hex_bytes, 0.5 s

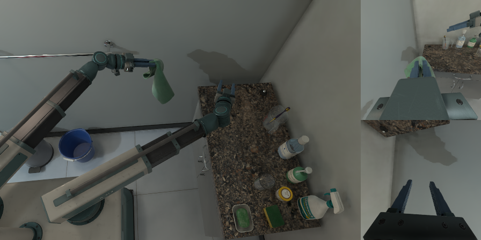R 283 864 619, 26 36 90, -96 0 28, 48. L -70 856 716, 90 33 28, 30 0 -95, 9. Camera 2075, 7 90 44, 100 -7 0

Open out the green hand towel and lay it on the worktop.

89DC0D7AC47D87C6926808268086415FD8C788FF28
